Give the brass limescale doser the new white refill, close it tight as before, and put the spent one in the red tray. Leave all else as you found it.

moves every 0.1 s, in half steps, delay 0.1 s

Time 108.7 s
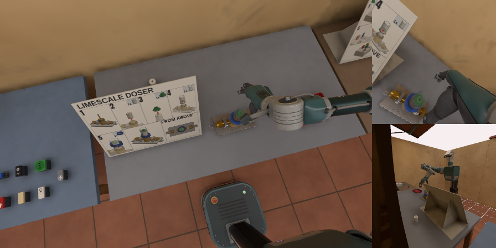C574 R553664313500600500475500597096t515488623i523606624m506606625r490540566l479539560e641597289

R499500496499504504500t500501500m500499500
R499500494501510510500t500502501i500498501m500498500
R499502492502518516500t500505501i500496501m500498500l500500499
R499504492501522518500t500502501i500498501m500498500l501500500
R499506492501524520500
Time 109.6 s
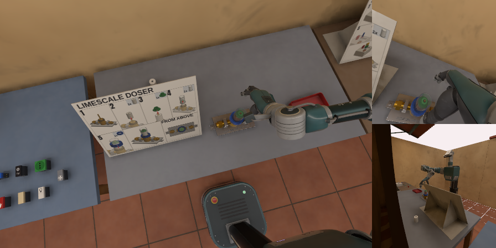C574 R553666311479598505501495600094t515492624i523601625m506602625r490540566l479539559e644603289

R499506492501524522500t500502500i501498500m500497500e506518499
R499508490503524521500t500505501i500498500
R497506492503524521500t500502500i500498500
R497506492503524521500t500504501m500498500
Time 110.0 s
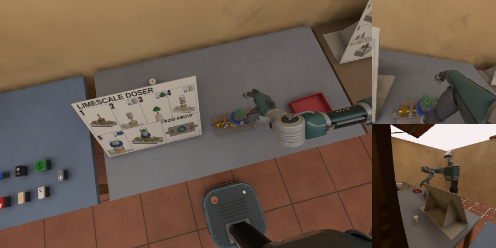C574 R552667310464592512521495598088t515496625i523598625m506599625r490540566l479539559e645608290

R497506490501526520500t500508501i500497501m500496500r500501498l500500498
R497506490501526520500t500501500i500499500m501499500r500501500l499500500
R497510492501524520500t500504500i500497500m500498500r500500499l500500499
R497526492502524512500t500496499i500500499m501500500r500500501l500500501
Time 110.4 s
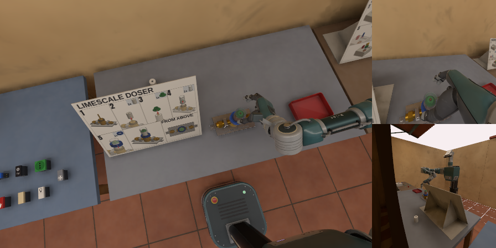C574 R552668309454587520537499593080t515501625i523596626m506596625r490541565l479539558e644613290

R497542493501526504500e466532511
R495550495502524500500e460534510
R496550497500522500500t500499500i500499500m500499500e465534507
R500548498500514500500t500501500e477530503
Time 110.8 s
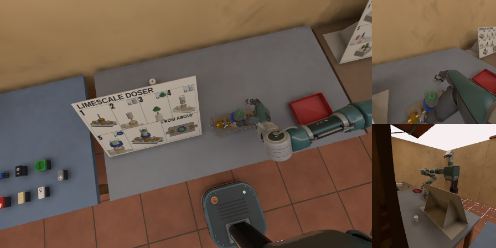C574 R551675309454584529553500585083t515498624i523596625m507596625r490541566l479539559e637619292

R500542498t500501500m499500500
R500538498t500505501i500497501m499498500r500500499l500500499
R498538498t500501500i500499500m500499500r500499500l501500500e505534495
R498530498e503536492
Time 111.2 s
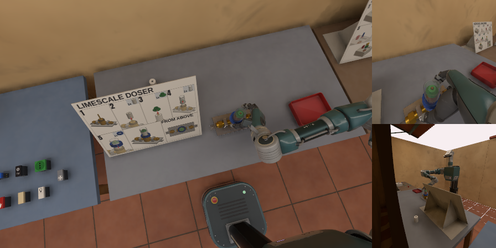C574 R552686309455584532558500581078t515501625i523594626m506594625r490541565l479539559e634627292

R499522496r500500501l500500501e501528494
Re501516496
hold
R498498498
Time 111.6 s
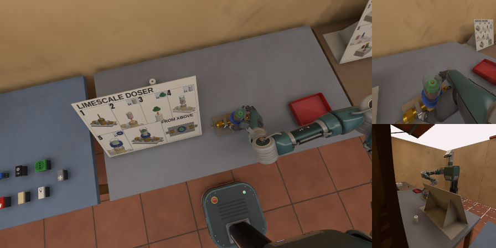C574 R551690309455584532558500581079t515500624i523594625m507594625r490540566l479539560e635631291

R498500498
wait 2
Rt500505500i500494500m500495500
R500500500t500507500i500491500m500492500
Rt500512500i500487500m500488500
Rt500511500i500487500m500488500
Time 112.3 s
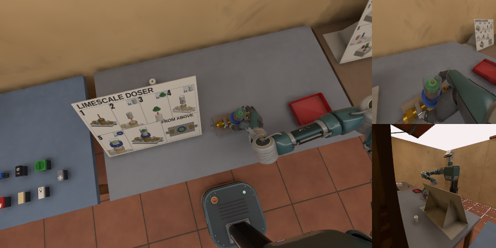C574 R551690309455584532558500581067t515505624i523586625m507588625r490540566l478539560e635631291

R498500498t500511500i500488500m500488500
Rt500510500i500501500m500501500
Rt500505499i500498499m500498499r500500499l500500499
Rt501517498i499491499m500492498r500500497l501500498
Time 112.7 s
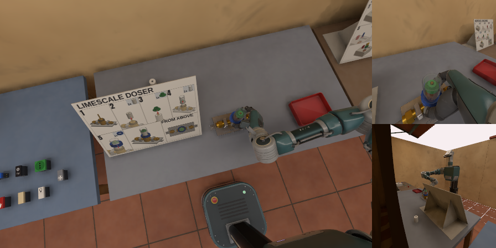C574 R552690309455584532558500581053t515512625i524580626m507580626r490540566l478539560e635631291

Rt502526495i499483498m499484496l501500497
Rt502529494i499483498m499483496r500500497
Rt502531493i498481497m499482496r500500497l501500497
Rt502531492m500483496r500500497
Rr500500497l500500498
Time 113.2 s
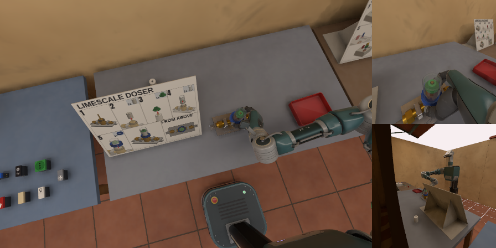C574 R552690309455584532558500581050t515514625i524579625m506579625r491540562l479539556e635631291

Rr500500497l500500498
hold
Rr499501498l500501498
hold
R496500497500492500500e513504496
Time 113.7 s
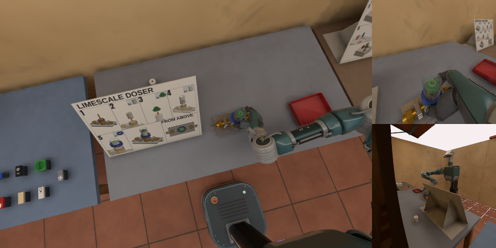C574 R552690309456584532558500581050t515514624i523579625m506579625r490540558l479540553e635631291

R498500498500484500500r500501499l500501499e528510490
R498500498500476500500
R498500498500468500500
R498500500500464500500r500501499l500501499
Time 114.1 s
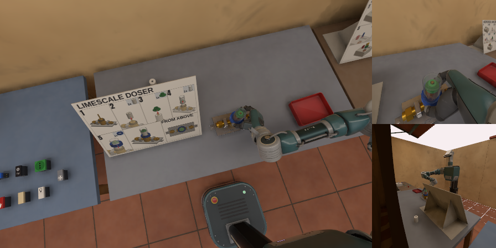C574 R552690309451584524545500589050t515515624i523579625m506580625r490541557l478541552e642631289

R500500500500464500500
R498500500500464500500
R498502500500464500500
R498502500500464500500
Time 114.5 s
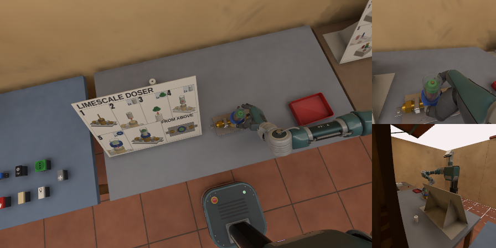C574 R552690310447584513524500597050t515515624i523579625m506580625r490542556l478542551e649629287

R498502498500466500500
R498500500500466500500
R496502499500464500500
R496502499500464500500e522476491
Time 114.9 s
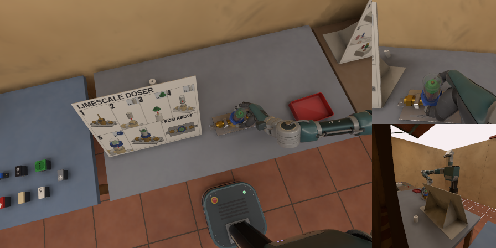C574 R552690310446584499499500600050t515515624i523579625m506580625r490542556l478542551e656625284

R496502499498464500500
R496500499498464500500
R496502497500466500500
R496502497500466500500e495460505
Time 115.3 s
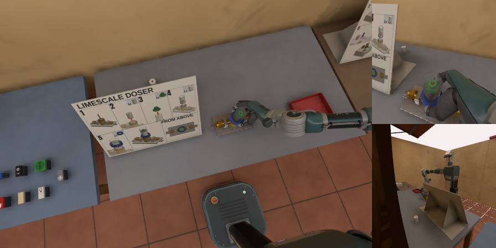C574 R552690310448584485473500596050t514515624i523579625m506580625r490542556l478542551e659620283

R496502497500464500500
R494502497500464500500
R494502497500466500500
R494502497500466500500
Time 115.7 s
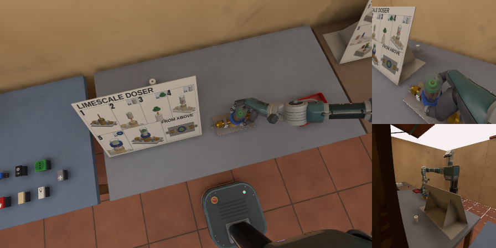C574 R552690310453584473450500586050t514515624i523579625m506580625r490542556l478542551e657610284

R494500499500464500500
R494500499500464500500e429438516
R494500499500466500500e450472511
R496500497498464498500t504532493r500501499e466494509
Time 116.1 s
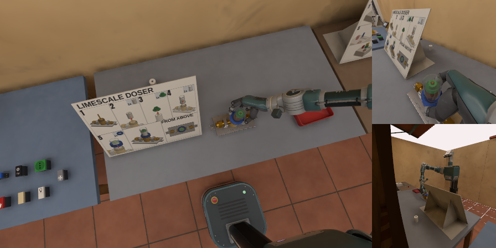C574 R551690310462584461428499569050t514514624i523578625m506579625r490542556l478542551e642594288

R494500497500464498500
R494502497500464500500
R497500495500466500500e472512510
R497500495500464500500e476520511
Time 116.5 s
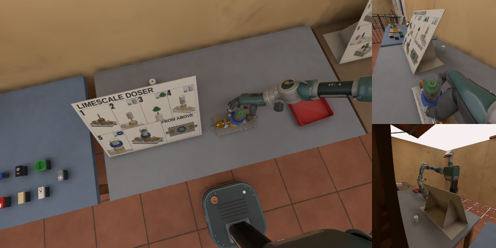C574 R551690311473584452412500548050t515514624i523578626m506579625r490543555l478542551e635595290

R497500495500464500500e478526511
R497500495500464500500e478530511
R495500495500466498500e478534511
R495500495500466498500
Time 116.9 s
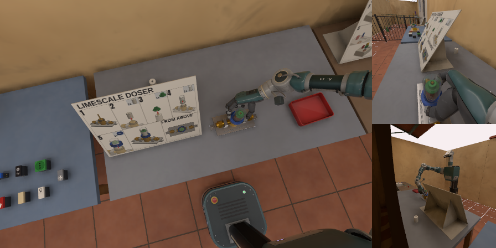C574 R551690311485584448404499527050t515514624i523578626m506579625r490543555l478542551e632598292

R495500495500466500500e474536510
R495500495500464500500e474544510
R495500495500464500500
R495502495500464500500e467542507
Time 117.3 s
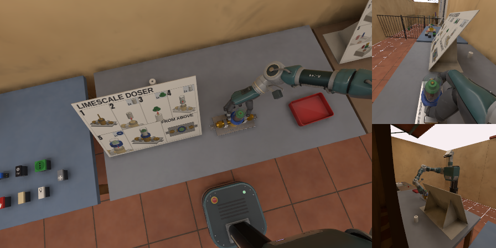C574 R551690311500584445400500499050t515514624i523578626m506579625r490543555l478542551e626606294

R495502495500464500500e465546507
R497500495500466500500e465542505
R495500495500466500500e459538504
R497500493500466498500
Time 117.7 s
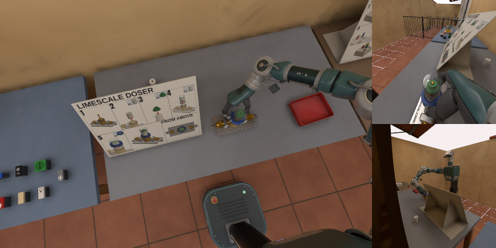C574 R551690311513584447403499474050t515514624i523578626m506579625r490543555l478542551e619613295

R497500493500464498500
R495500493500464500500
R495500493500464500500e446534496
R497500493500466500500
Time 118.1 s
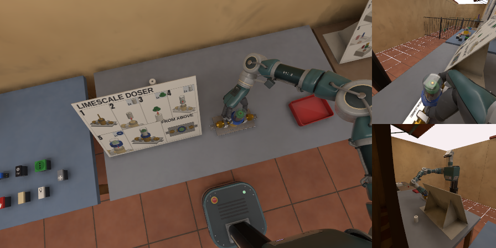C574 R550690310527584453413500450050t515514624i523578626m506579625r490543555l478542551e609618295

R497502493500466500500
R497500493500472500500
R497500495500480498500
R499500496500488498500
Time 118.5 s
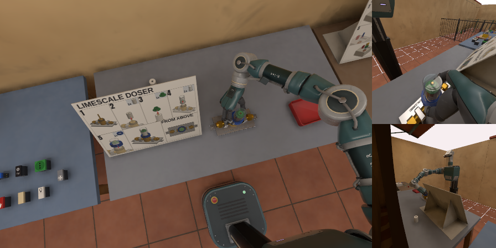C574 R550690310535584458424499435050t515514624i523578626m506579625r490543555l478542551e602620294

hold
hold
R501498496
R501496496
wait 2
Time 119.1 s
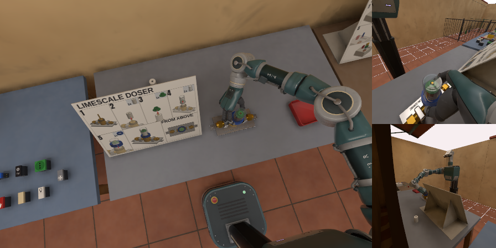C574 R550690310537584459426500432050t515514624i523578626m506579625r490543555l478542551e599621293

R499500496
R499502496t503525496i499486498m500488497
Rt501509499i500495499m500496499
Rt500499500i500501500m500501500
Rt500499500i500502500m500501500
Rt500499500i500502500m500502500
Rt500498500i500502500m500502500
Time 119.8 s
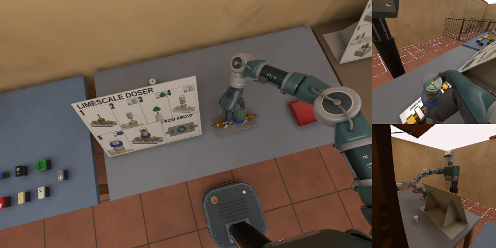C574 R550690310537584459426500432054t514511624i523580626m506581625r490543555l478542551e599621293

Rt500494500i500505500m500505500r500499501l500499501
Rt500491500i500510500m500510500r500499502
Ri500508500m500508500r500499505l501498505
Rt501497500r500499504l501499504
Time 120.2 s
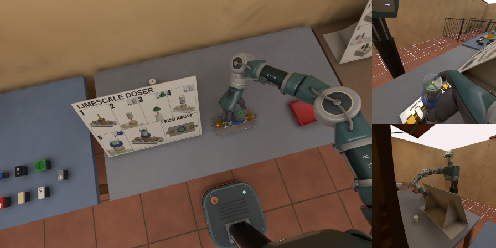C574 R550690310537584459426500433069t514504624i524588626m506589625r490542557l478541552e599621293

R498498498500502500500r500499507
R500498498500508500500m501500500l500499504
R500498498500516500500r500499504l500499504
R502498498502526500500
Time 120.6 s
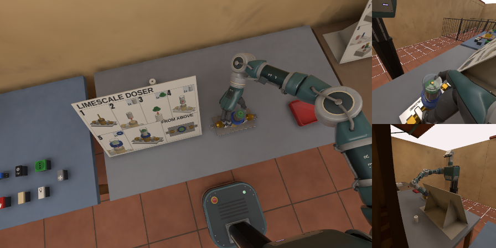C574 R550690310535584458424500435073t515503624i523590626m506591625r490541565l478539557e600621294

R502498498502534500500
R504498499500538500500
R502498498500540500500
R502498498500540500500
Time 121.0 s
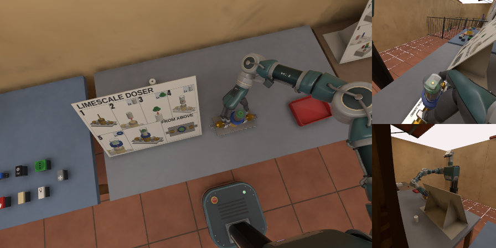C574 R551690310523584450409500459073t515503624i523591626m507591625r490540566l478539559e613618295

R502498498500538502500
R502500498500538502500
R504500499500538500500
R504500499500538500500
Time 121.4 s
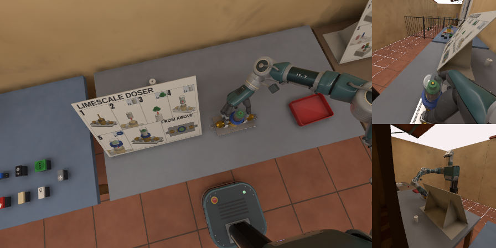C574 R551690310508584446401500486073t515503624i523591626m507591625r490540566l478539559e626615295

R502498498500538500500
R503498496502538500500
R503500496502538500500
R503500496500538500500
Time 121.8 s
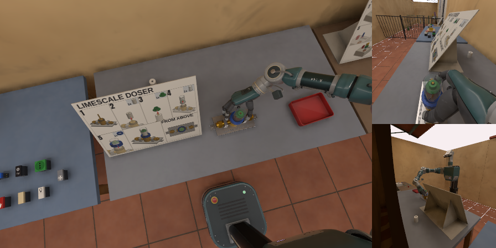C574 R551690310494584446401500510073t515503624i523591626m507591625r490540566l478539559e634613293

R503500496500538500500
R503498496500538500500
R503500494500538500500
R503500494500538500500
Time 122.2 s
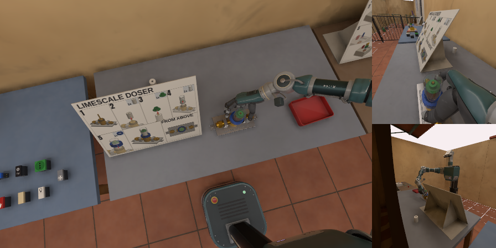C574 R551690310479583449407500537073t515503624i523591626m507591625r490540566l478539559e643609290

R503500494500538500500
R501500496500538498500
R501500496500538498500
R499498496502538500500
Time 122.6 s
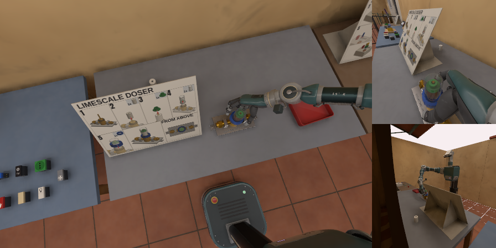C574 R551690310465584458423500564073t515503624i523591626m507591625r490540566l478539559e648603288

R501498494502538500500
R501498494500538500500
R501498496500538500500
R499500494500538500500e494484499
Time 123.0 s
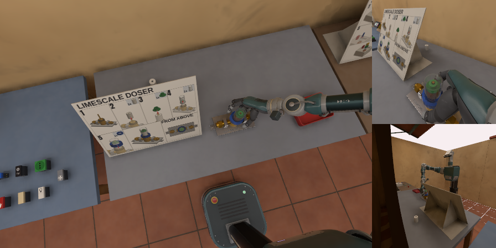C574 R551690310454583469444500583073t515503624i523591626m507591625r490540566l478539559e646596287

R499500494500538498500e498498500
R501500494500538498500
R501500496500538500500
R499500494500538500500e503522505
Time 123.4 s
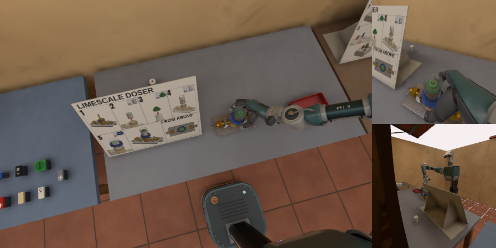C574 R551690310448584483469500595073t515503624i523591626m507591625r490540566l478539559e645596287

R497500493500538500500e507534505
R499500494500538500500e501538506
R499500494500538500500e497540508
R499498494500538498500e497544508
